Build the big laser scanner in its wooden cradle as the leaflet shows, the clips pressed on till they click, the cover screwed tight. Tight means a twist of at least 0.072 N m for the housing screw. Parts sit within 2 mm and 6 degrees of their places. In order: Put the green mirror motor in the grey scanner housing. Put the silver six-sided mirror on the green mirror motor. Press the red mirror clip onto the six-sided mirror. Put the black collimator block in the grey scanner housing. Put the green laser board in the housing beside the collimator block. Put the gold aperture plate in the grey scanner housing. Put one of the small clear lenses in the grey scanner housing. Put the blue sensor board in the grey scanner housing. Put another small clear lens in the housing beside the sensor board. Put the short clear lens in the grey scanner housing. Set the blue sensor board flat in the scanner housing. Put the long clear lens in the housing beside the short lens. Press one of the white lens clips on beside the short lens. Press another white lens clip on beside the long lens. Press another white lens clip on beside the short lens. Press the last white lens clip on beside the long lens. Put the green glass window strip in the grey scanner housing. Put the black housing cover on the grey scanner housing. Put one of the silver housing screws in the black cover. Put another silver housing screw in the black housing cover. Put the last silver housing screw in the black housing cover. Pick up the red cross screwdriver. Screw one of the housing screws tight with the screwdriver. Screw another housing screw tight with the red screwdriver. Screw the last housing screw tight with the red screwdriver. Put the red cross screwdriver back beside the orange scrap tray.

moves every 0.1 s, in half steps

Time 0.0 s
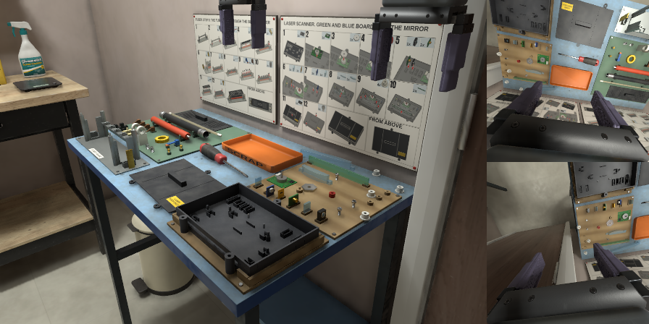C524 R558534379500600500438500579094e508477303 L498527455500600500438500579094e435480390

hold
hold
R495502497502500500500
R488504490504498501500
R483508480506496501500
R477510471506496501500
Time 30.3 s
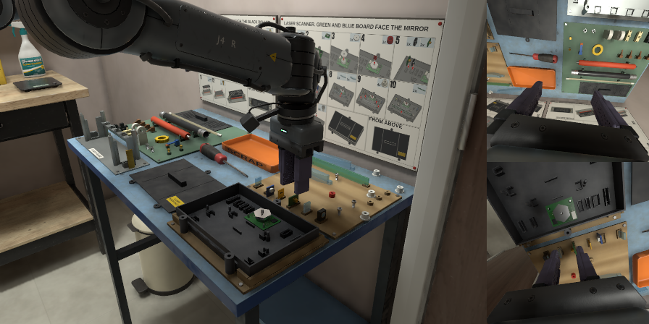C524 R522586401500600500451500587033e462503342 L459543487516598510448500585094e373502441

R578502542500518500500
R573506539500514500500
R564510534500510500500
R546508525
R531506515
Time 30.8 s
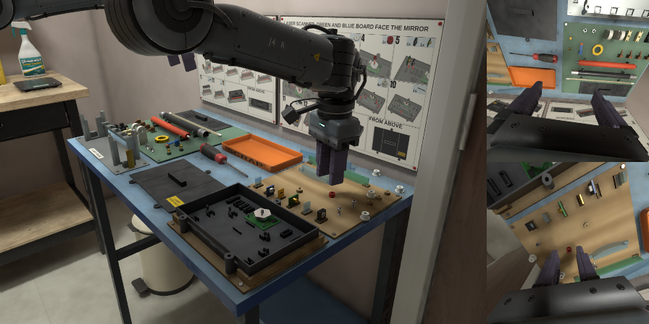C524 R541588411500600500461499592033e478504357 L459543487516598510448500585094e373502441

R513504506
hold
hold
R500500500
R500502500500500500488
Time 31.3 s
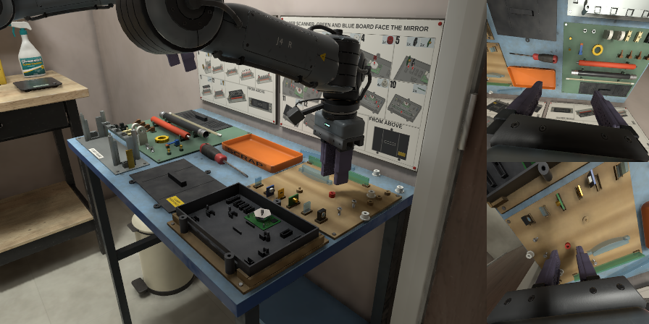C524 R542588412500600500461500592033e478504357 L459543487516598510448500585094e373502441

R500512500
R500522500
R500532500
R500538500500500498500
R500534500
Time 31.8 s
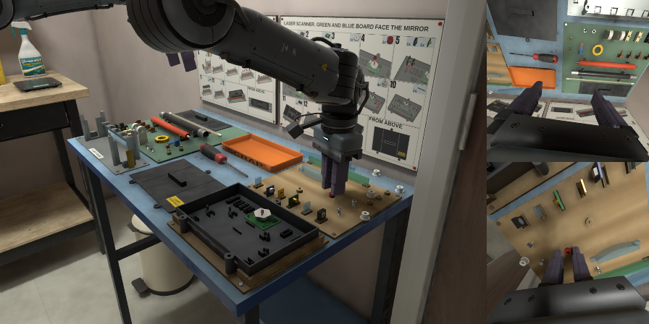C524 R542596412500600500461500592021e481504357 L459543487516598510448500585094e373502441

R500524498
R500510500500500500500
R500502500
hold
hold
R500500500500500500479
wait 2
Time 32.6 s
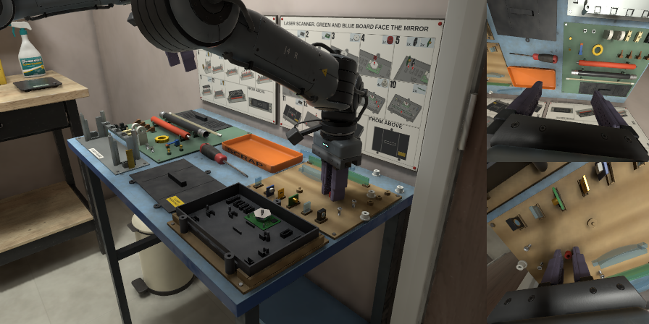C524 R542598412500600500461500592021e483504357 L459543487516598510448500585094e373502441

hold
hold
hold
R500498500
R500496500
R498492500
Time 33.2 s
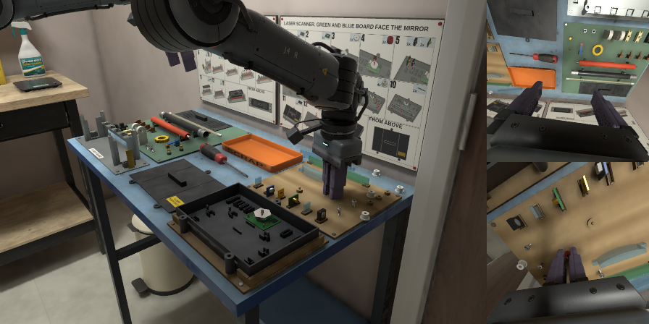C524 R542598412500600500461500592012e482504357 L459543487516598510448500585094e373502441

R500486500
R500482500
R500476500
R496466499
R489454496
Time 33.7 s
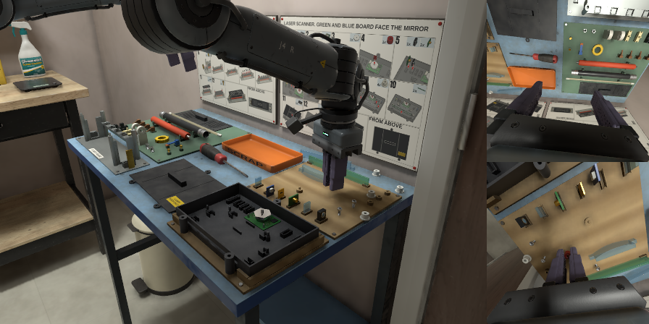C524 R541591412500600500461500592012e479504356 L459543487516598510448500585094e373502441

R471460484
R444478468
R424494457
R418500454
R420502456
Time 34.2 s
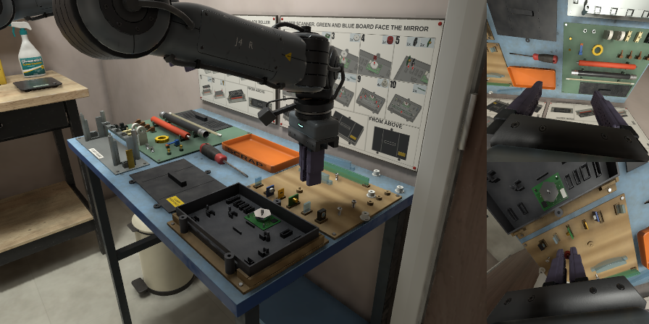C524 R526585403501600500461500592012e464504346 L459543487516598510448500585094e373502441

R420504456e452482437
R424508457
R431514460
R445516470
R463514482
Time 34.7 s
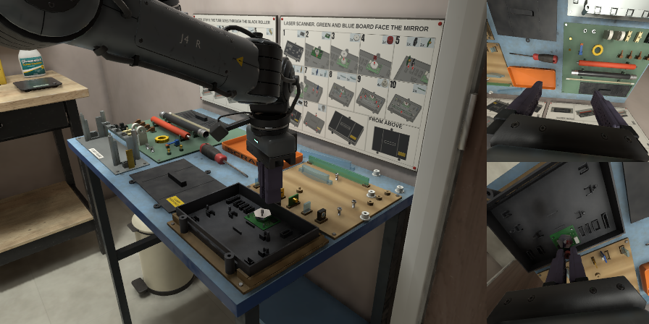C524 R507588392500600500461500592012e454498330 L458543487516598510448500585094e373502441

R480510491
R493504495
R498502498
hold
hold
R500502500
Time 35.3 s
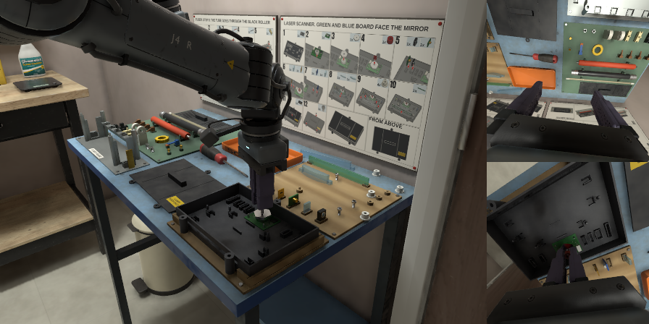C524 R504590391500600500461500592012e453497328 L459543487516598510448500585094e373502441

R500506500
R500510500
R500510500
R500510500
R500512500
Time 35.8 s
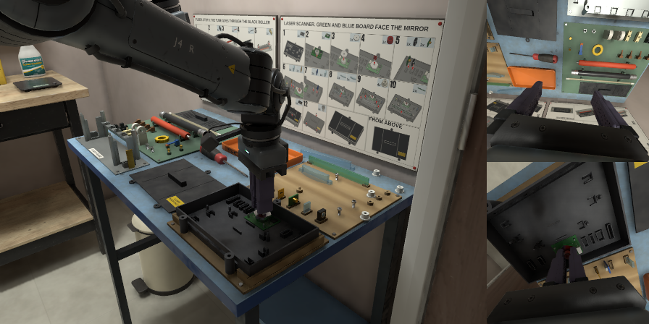C524 R504592391500600500461500592012e454497328 L459543487516598510448500585094e373502441

R500512500
R500510500
R500508498
R500508500
hold
R500500500
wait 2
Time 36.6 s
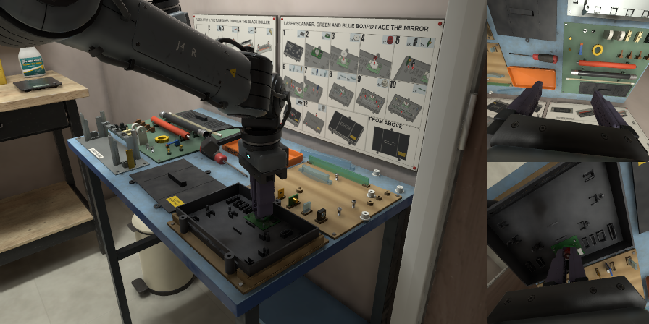C524 R504593391500600500461500592012e455498328 L459543487516598510448500585094e373502441

hold
hold
hold
R500500500500500500515
R500500500500500500505
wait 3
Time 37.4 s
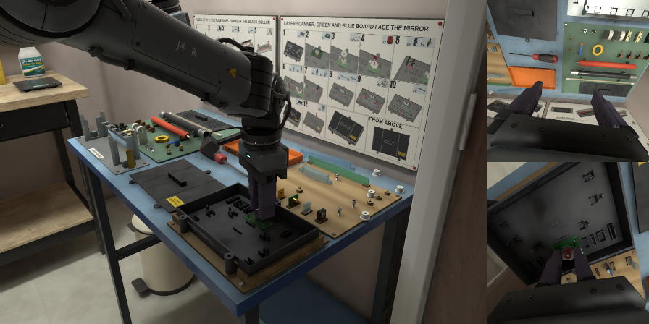C524 R504593391500600500461500592019e455498328 L459543487516598510448500585094e373502441

hold
hold
R500498500
R500492500
R500486500
R500480500
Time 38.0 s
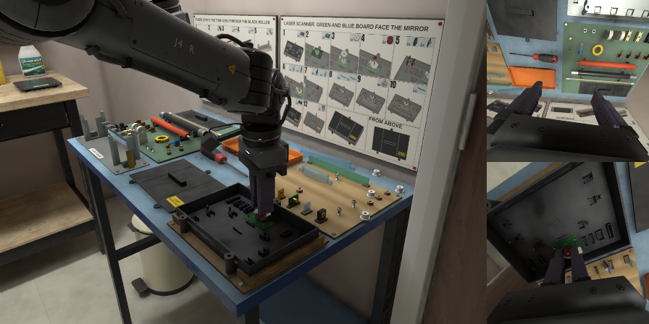C524 R504591391500600500461500592017e454497328 L459543487516598510448500585094e373502441

R510474498500498500500
R528470500500492500500
R555476500500486500500
R581490499500480500500
R588500496500476500500
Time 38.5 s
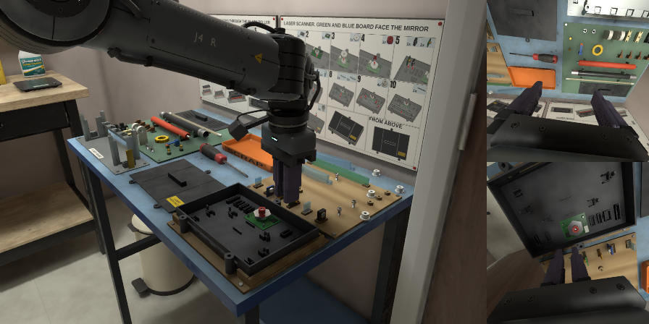C524 R518586390500600500450500586017e455500334 L459543487516598510448500585094e373502441

R587502497500478500500
R568502497500482502500
R546502499500488500500
R522500501498494500500
R508500499498498500500
